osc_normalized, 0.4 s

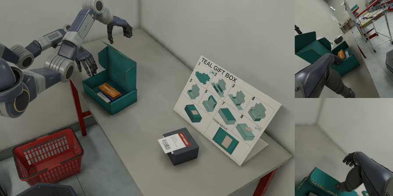R 674 109 1098, 7 0 -100, 100 6 7, 70, tips 15 4 124, 21 89 125, 4 90 125, -12 90 122, -28 90 109. L 536 256 874, -2 -29 -96, -6 96 -29, 96, tips 15 12 123, 21 -104 125, 4 -106 125, -13 -107 122, -28 -103 103. Base. Camera 21 -927 1774, 47 59 -66, 78 -63 0

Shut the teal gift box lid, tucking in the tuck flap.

[0.000, 0.000, 0.000, 0.000, 0.000, 0.000, -0.46, 0.000, 0.000, 0.000, 0.000, 0.000, 0.000, 0.000, 0.000, 0.000, 0.000, 0.000, 0.000, 0.000, 0.000, 0.000, -0.003, -0.004, -0.050, 0.000, 0.000, 0.000, -1.00, 0.000, 0.000, 0.000, 0.000, 0.000, 0.000, 0.000, 0.000, 0.000, 0.000, 0.000, 0.000, 0.000, 0.000, 0.000, 0.000, 0.000, 0.000]
